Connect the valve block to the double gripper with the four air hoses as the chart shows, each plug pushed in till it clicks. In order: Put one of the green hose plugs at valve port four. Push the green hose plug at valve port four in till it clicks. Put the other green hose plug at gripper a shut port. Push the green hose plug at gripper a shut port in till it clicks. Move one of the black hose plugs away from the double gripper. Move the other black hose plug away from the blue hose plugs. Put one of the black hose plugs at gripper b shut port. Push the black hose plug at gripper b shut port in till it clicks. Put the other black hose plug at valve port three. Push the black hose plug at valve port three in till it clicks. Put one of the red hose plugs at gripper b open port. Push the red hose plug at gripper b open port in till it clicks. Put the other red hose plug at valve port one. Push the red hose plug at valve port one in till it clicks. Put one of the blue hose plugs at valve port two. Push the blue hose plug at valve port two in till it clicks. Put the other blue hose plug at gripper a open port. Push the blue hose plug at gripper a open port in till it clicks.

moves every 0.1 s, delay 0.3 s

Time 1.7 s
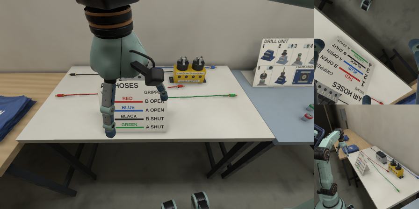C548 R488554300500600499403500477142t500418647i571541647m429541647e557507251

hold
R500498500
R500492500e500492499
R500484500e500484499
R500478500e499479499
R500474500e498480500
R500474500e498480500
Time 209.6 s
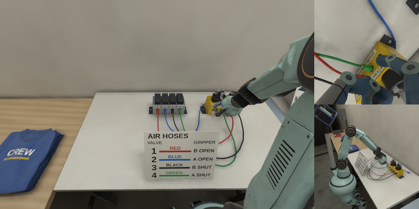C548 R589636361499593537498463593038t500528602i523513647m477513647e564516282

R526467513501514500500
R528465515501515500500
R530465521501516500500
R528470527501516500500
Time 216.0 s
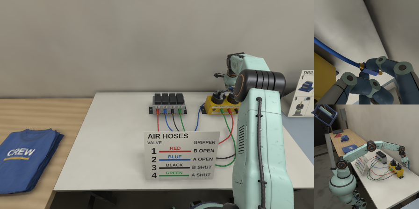C548 R622641418533592521578461550019t500528600i511501641m487503642e576560324

R455471496503490495500
R456472496504491496500
R458471493504491496500
R463467485504490496500
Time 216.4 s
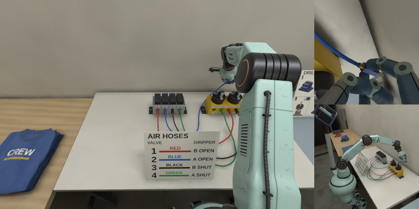C548 R607626416537588530567453557019t500528600i511501641m487503642e565543315

R470465477504490495500
R479463470505491495500
R487463465505491495500
R492464462505490496500
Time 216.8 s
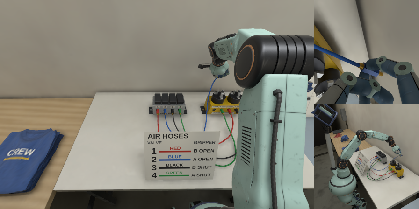C548 R590613411538583541555444562019t500528600i511501641m487503642e557529302

R494464461505490496500
R496464462506491496500
R496464462506491496500
R496466460505491496500
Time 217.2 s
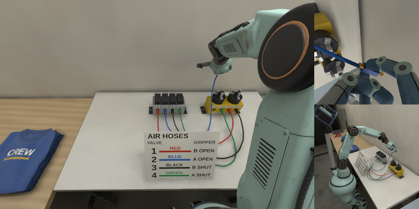C548 R584597396536576554541435564019t500528600i511501641m487503642e555515280

R497468458505491497500
R497474455504491498500
R498484455502491499500
R500500468499493500500
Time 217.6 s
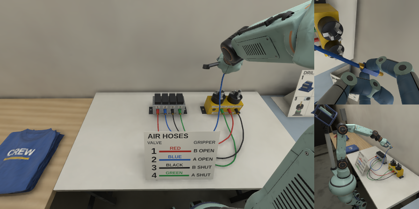C548 R583582379533568565528427562019t500528600i511501641m487503642e553507255

R502514483496495501500
R502522490494496502500
R502523491494496502500
R503524493494495502500
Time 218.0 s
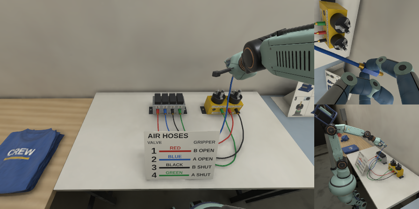C548 R582578364525566570520425563019t500528600i511501641m487503642e550507240

R503525498493495502500
R503527501493496502500
R503529501493495501500
R504537502491493501500
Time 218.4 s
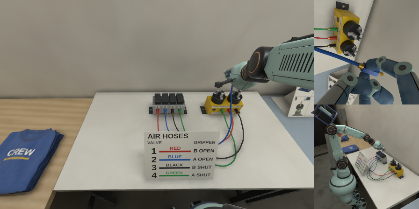C548 R583588360518573566517432571019t500528600i511501641m487503642e550507244

R505547504488492502500
R506552506487491503500
R506552506487490502500
R506551504487490501500
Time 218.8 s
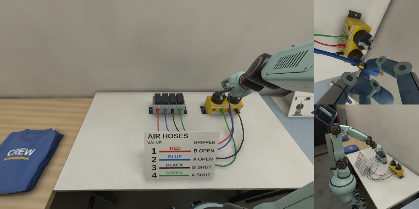C548 R584603361511581558512441580019t500528600i511501641m487503642e554508258

R505552503487491501500
R505552504488491501500
R505550506489492500500
R504541505493495500500
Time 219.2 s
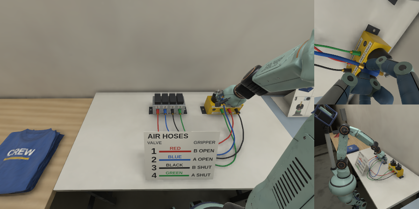C548 R586626362501591541501459591019t500528600i511501641m487503642e561514278

R502532504
R502523503
R501517503
R501509502
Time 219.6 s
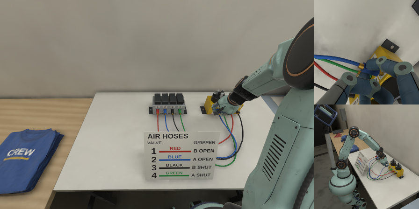C548 R588645364497596529492471595019t500528600i511501641m487503642e567523293

hold
hold
hold
R499502503500503500500
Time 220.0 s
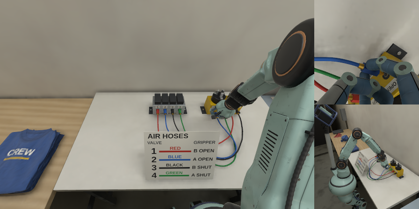C548 R588651366497596529492471595019t500528600i511501641m487503642e568525296

R498504507500506500500
R499503506500505500500
hold
hold
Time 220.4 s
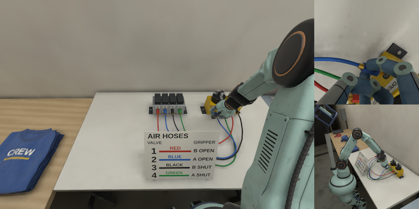C548 R588652367498596529495471595019t500528600i511501641m487503642e568526297

hold
R500500501
R500500503
R500500504
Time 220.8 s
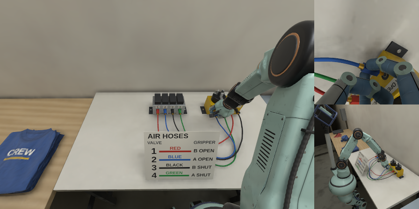C548 R588652368499596529498471596019t500528600i511501641m487503642e568526298

R500500504
R500499504
R500498504
R500498503
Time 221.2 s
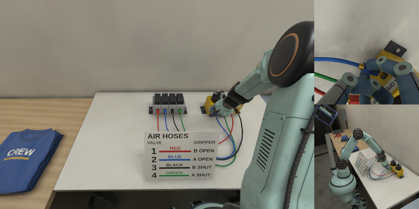C548 R588652369499596529498471596019t500528600i511501641m487503642e568527298

R500498504
R500498505
R500499505
R500500505
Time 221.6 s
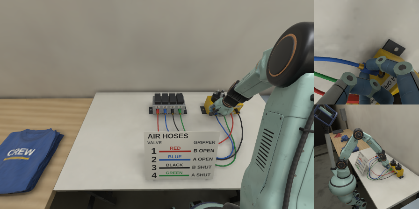C548 R588652370499596529498471596019t500528600i511500641m487503642e568527299

R500500506
hold
R500499504
R500499501
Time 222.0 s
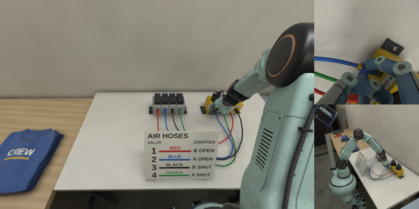C548 R588652371499596529498471596018t500528600i511498640m487500641e568528300

R500499499
hold
R500500499
hold
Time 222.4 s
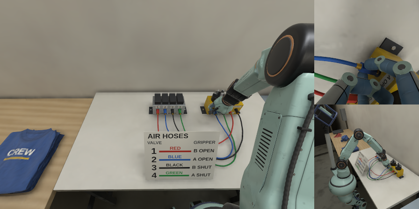C548 R588652372499596529498471596019t500528600i511499640m487500641e568527299

hold
Rt500500502i502503499m499503497
Ri508505499m492505499
Rt500500499m492505499
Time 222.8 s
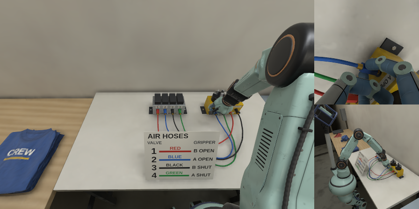C548 R588652371499596529498471596019t500528600i511500641m487501642e568527299

Ri508505498m492505498
Ri509507503m492507502
Ri503505505m498505505
Rt500500501i497503504m504502504
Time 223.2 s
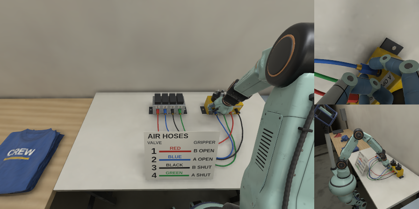C548 R588651371499596529498471596029t500528600i518505639m480506640e568527299

Ri496501503m505500503
Rt500500502i498501503m503500503
Rt500500502
hold
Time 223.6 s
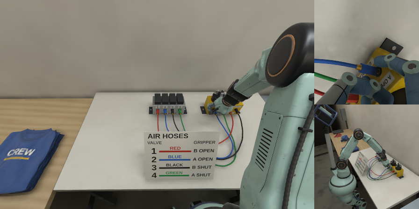C548 R588651371499596529498471596032t500528601i519510644m480511644e568527299

hold
R501501495502500500500
R502502489505500500500
R503502487506500500500
R503502487505500500500
